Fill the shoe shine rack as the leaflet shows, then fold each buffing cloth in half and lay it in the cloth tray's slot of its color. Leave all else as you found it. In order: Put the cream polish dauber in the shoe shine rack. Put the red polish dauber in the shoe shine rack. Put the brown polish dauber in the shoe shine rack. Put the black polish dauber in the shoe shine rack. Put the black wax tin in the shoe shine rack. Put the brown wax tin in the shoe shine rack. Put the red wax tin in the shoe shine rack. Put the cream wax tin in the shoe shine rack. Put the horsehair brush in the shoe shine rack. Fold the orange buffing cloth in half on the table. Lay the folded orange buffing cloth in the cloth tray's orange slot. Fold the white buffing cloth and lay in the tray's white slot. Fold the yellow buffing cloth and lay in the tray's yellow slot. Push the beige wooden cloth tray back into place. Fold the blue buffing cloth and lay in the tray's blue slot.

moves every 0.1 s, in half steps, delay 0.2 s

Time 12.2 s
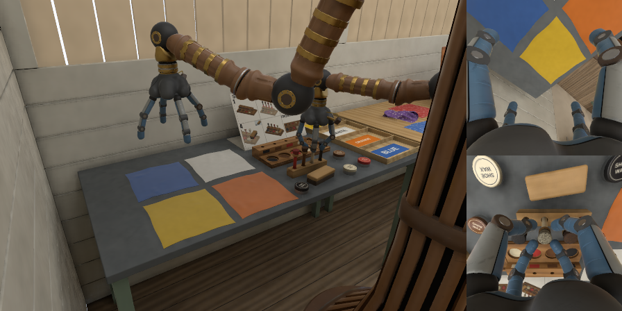C525 R585632553500600500403500525043t500468679i531500678m500531678r468500678e669556490 L450587488500600500585500552195t500610679i610500679m500390679r390500679e539549444

hold
Rt500503500i498500501m500498501r502500501
Rt500505500i496500501m500496501r504500501
Rt500505500i495500500m500495500r505500500
Rt500505500i494500500m500494500r506500500
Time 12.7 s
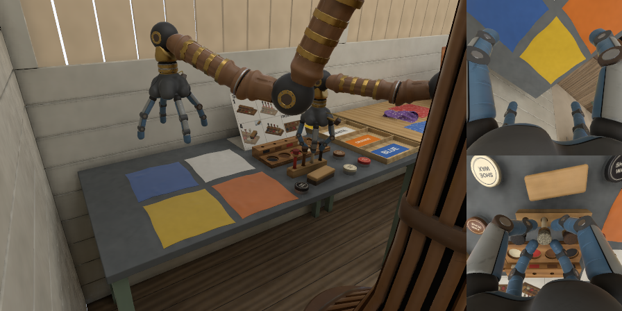C525 R585633553499600500403499525039t500471679i530500679m500530679r470500679e669556490 L450587488500600500585500552195t500610679i610500679m500390679r390500679e539549444

Rt500505500i494500500m500494500r506500500
Rt500505500i494500500m500494500r506500500
Rt500505500i494500500m500494500r506500500
Rt500505499i494500499m500494499r506500499
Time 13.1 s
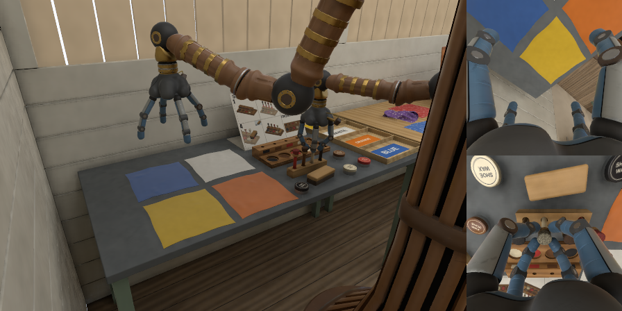C525 R585633553499600500403499525025t500478679i523500680m500523680r477500680e669556490 L450587488500600500585500552195t500610679i610500679m500390679r390500679e539549444

Rt500502499i496500498m500496498r504500498
Rt500505497i491500495m500490495r509500495
Rt500509495i486500492m500485492r514500492
Rt500511494i484500491m500484491r516500491
Rr515500492
Rt500510495
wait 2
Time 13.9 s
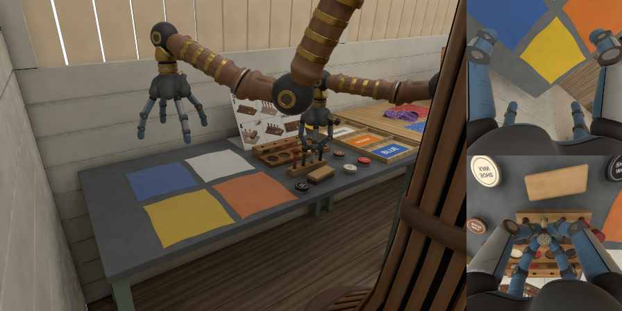C525 R585633553499600500403499525021t500479679i520500679m500520679r479500679e669556490 L450587488500600500585500552195t500610679i610500679m500390679r390500679e539549444

R503490501
R503480501
R503466498
R503452498
R502442499
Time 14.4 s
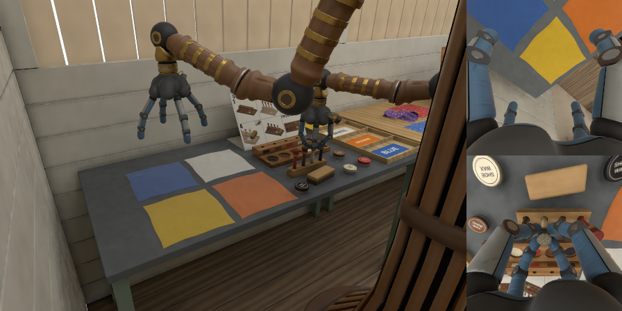C525 R585630553499600500403499525021t500479679i520500679m500520679r479500679e669556490 L450587488500600500585500552195t500610679i610500679m500390679r390500679e539549444

R502438503
R501442518
R501450534499500498500
R499468551
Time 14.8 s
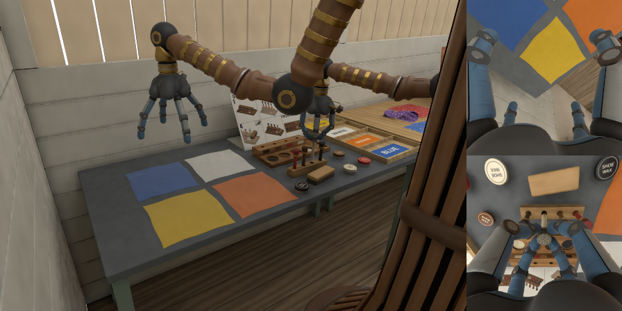C525 R585617554499600501403499525021t500479679i520500679m500520679r479500679e668556491 L450587488500600500585500552195t500610679i610500679m500390679r390500679e539549444

R497486561
R497496564
R497498564
R498498565
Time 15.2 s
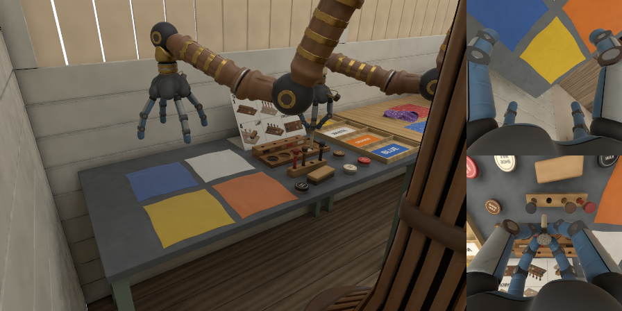C525 R584611567500600500403500525021t500479679i520500679m500520679r479500679e662554499 L450587488500600500585500552195t500610679i610500679m500390679r390500679e539549444

R498498565
R499498564
R499498564
R498498563
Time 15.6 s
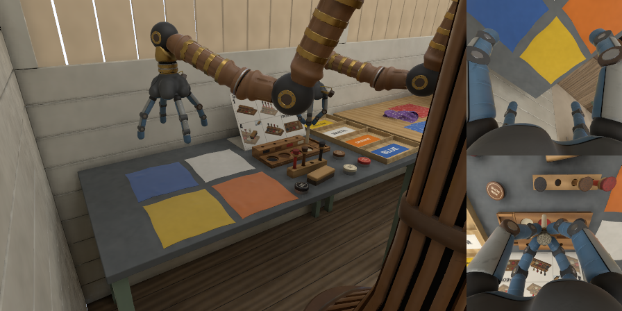C525 R583611580500600500403500524021t500479679i520500679m500520679r479500679e656552509 L450587488500600500585500552195t500610679i610500679m500390679r390500679e539549444

R497498561
R496498562
R497496564
R498498563
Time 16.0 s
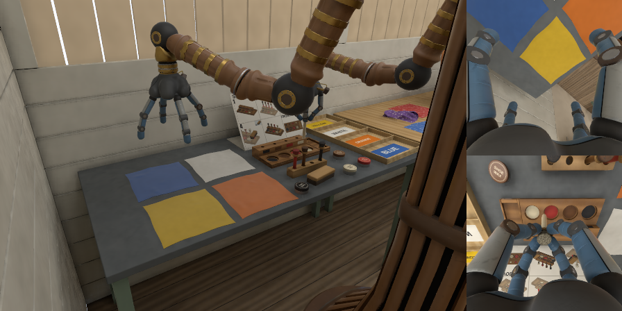C525 R582612594500600499403500525021t500479679i520500679m500520679r479500679e650548518 L450587488500600500585500552195t500610679i610500679m500390679r390500679e539549444

R498500563
R498502563
R499504560
R502516540
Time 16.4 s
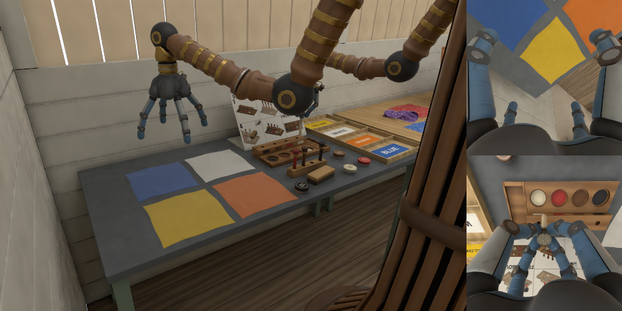C525 R580612609500600499403500525021t500479679i520500679m500520679r479500679e645543529 L450587488500600500585500552195t500610679i610500679m500390679r390500679e539549444

R502526520
R503524505
R503514501
hold
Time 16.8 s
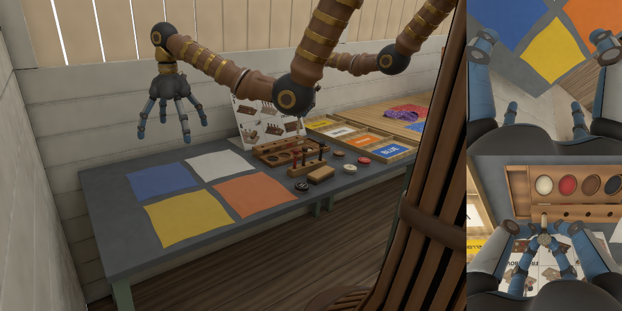C525 R580617617500600499403500525021t500479679i520500679m500520679r479500679e643540534 L450587488500600500585500552195t500610679i610500679m500390679r390500679e539549444

hold
hold
R502500499
R502502499
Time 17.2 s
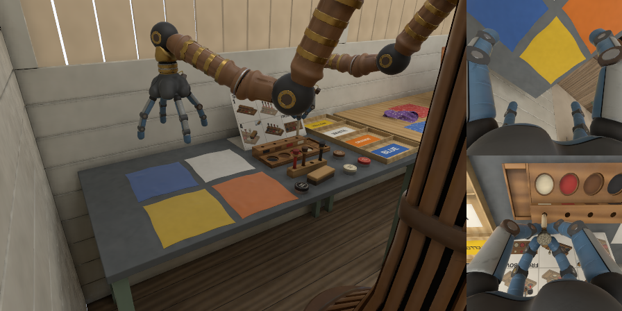C525 R580618617500600500403500525021t500479679i520500679m500520679r479500679e643540533 L450587488500600500585500552195t500610679i610500679m500390679r390500679e539549444

R502504499
R503506498
R503508496
R502510499
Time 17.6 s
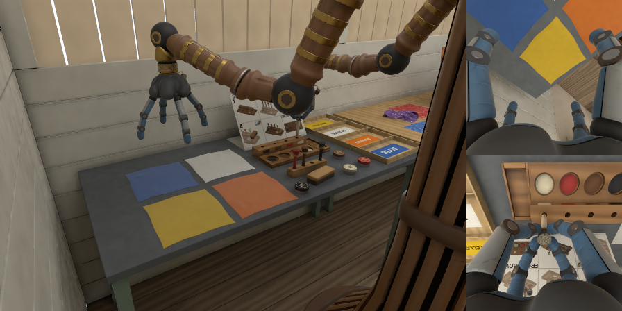C525 R580619617500600500403500525021t500479679i520500679m500520679r479500679e643540533 L450587488500600500585500552195t500610679i610500679m500390679r390500679e539549444

R502510499
R502508499
R502508499
R503508501
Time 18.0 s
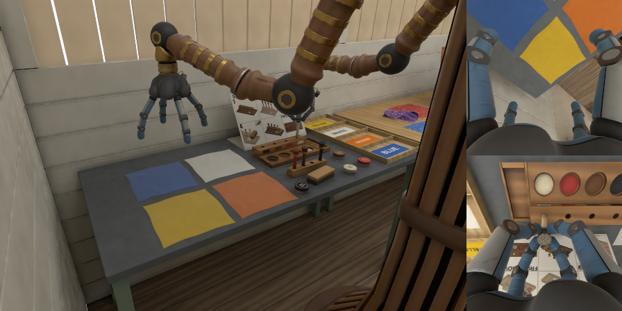C525 R580622617500600500403500525021t500479679i520500679m500520679r479500679e643540534 L450587488500600500585500552195t500610679i610500679m500390679r390500679e539549444

R503508498
R503510498
R503510498
R504510500
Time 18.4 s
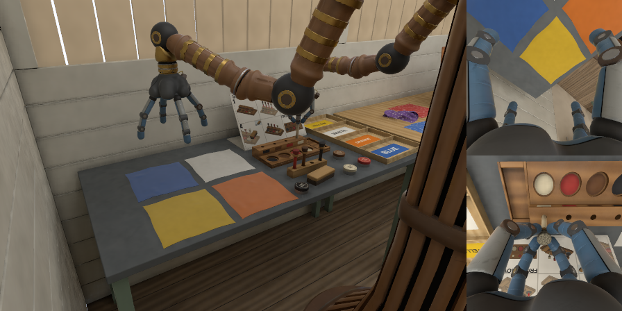C525 R580624616500600500403500525021t500479679i520500679m500520679r479500679e643539534 L450587488500600500585500552195t500610679i610500679m500390679r390500679e539549444

R504510500
R503508498
R503508498
R503510498
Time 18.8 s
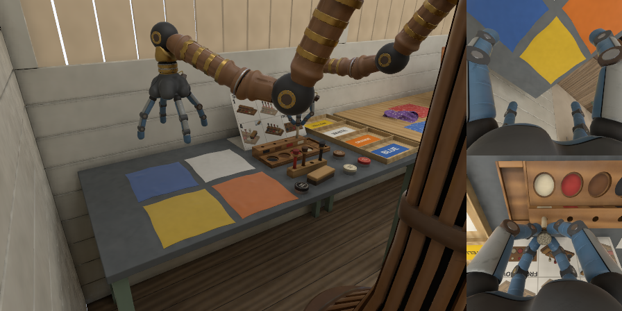C525 R580626617500600500403500525021t500479679i520500679m500520679r479500679e642539534 L450587488500600500585500552195t500610679i610500679m500390679r390500679e539549444

R502510499
R502510499
R503510498
R503510498
